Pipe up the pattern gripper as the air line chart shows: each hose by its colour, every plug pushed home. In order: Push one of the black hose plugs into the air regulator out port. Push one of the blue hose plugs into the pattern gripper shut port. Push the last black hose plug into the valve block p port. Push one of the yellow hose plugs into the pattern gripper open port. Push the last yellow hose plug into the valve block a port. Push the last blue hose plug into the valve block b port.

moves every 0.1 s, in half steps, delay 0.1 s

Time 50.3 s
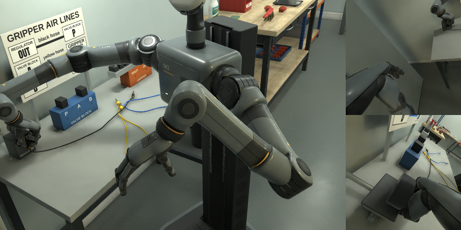C531 R342690520477596485555526579007t514534623i524557625m506558624r486543556e398621568 L476632405503600499597497523096t517513622i529394623m506393625r482393621e564646416

R506504494 L500500500
L503500499
hold
R505504496 L503500499
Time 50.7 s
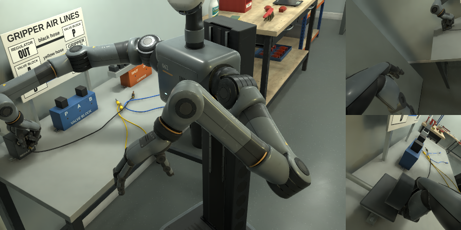C531 R343690520476596485555526579007t515534623i524557625m506558624r486543556e398621568 L476632405503600499597497523096t517513622i529394623m506393625r482393621e564646416

hold
hold
hold
Rt505532485
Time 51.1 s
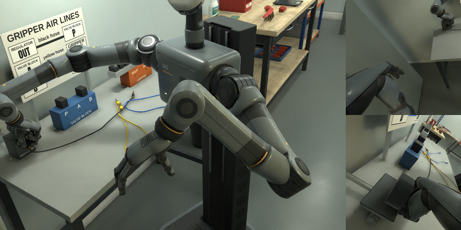C531 R343690520476596485555526580007t515534623i524557625m506558624r486543556e398621568 L476632405503600499597497523096t517513622i529394623m506393625r482393621e565646416

R501500498500500500500 B500500500
hold
R501500498
hold
R500500500
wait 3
Rt505530486i499484493
R504502498t502515495i499492497m500494497
R505504496t500499500i500501500m500499500
R506504494m500501500
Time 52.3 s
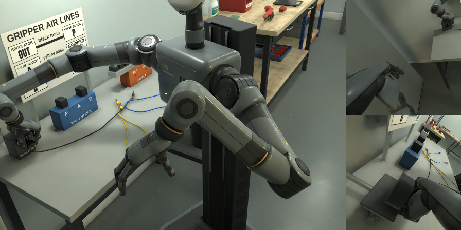C531 R343690520476596486555526579008t514534623i524557625m506558624r486543556e398621568 L476632405503600499597497523096t517513622i529394623m506393625r482393621e565646416

Rt500499500i500502500m500502500
Rt500499500i500502500m500503500
Rt500498500i500503500m500503500
Rt501493500i501509500m500509500r500499504
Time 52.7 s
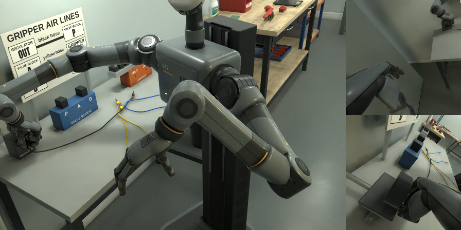C531 R343690520476596485555526579013t514531624i525560625m506561624r486543556e398621568 L476632405503600499597497523096t517513622i529394623m506393625r482393621e565646416

Rt502494500i501508500m500507501r500499505
Rt502496500m500504501r500499505
Rt501500500r500499505
Rr500499505
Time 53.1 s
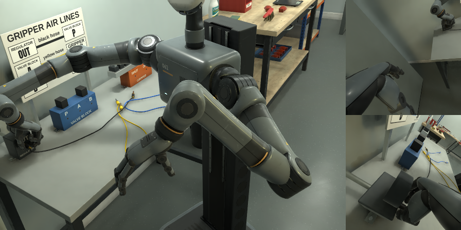C531 R343691520476596485555526580027t516525624i525568625m506568625r487542561e398621568 L476632405503600499597497523096t517513622i529394623m506393625r482393621e565646416

Rr500499504
R503494499i500499500
R504488501r500500501
R507480500
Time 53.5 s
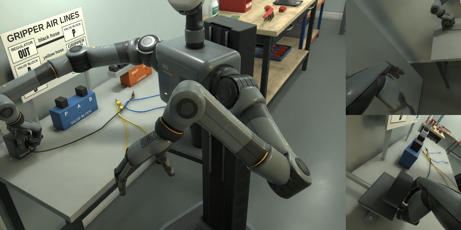C531 R344690520476596485555526580026t516526624i525568625m506568625r487540566e398621568 L476632405503600499597497523096t517513622i529394623m506393625r482393621e565646416

R507474500
R524470490
R550472473
R578472473502506497500
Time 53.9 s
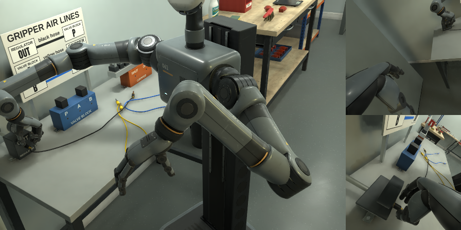C531 R346685519476596485555526580025t516526624i525567625m506568625r487540566e398619570 L476632405503600499597497523096t517513622i529394623m506393625r482393621e565646416

R600470488503518495500e504484534
R608478519507530493500e507478551
R602490557508538491500e515484568
R591500583508542488500e522490585
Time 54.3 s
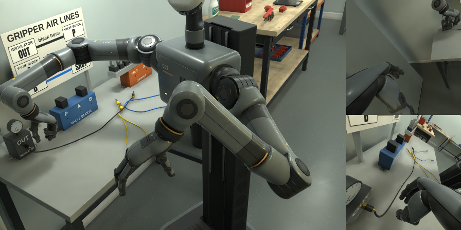C531 R366679517476597491565523573025t516526624i525567625m506568625r487540566e399615577 L477632405503600499597497523096t517513622i529394623m506393625r482393621e565646416

R583506595506542487500e533484594
R581508598506542487500e539478592
R581506598506542487500e549468591
R579506597505542486500
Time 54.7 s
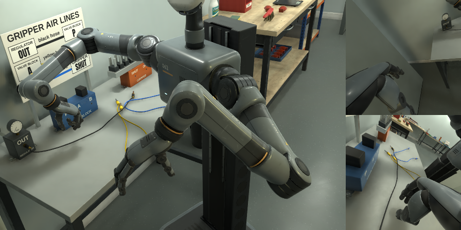C531 R387680539483599503587513548025t516526624i525567625m506568625r487540566e408609602 L476632405503600499597497523096t517513622i529394623m506393625r482393621e565646416

R583510599505542486500
R576514592505540486500
R567524584502538487500
R548536561501528491500
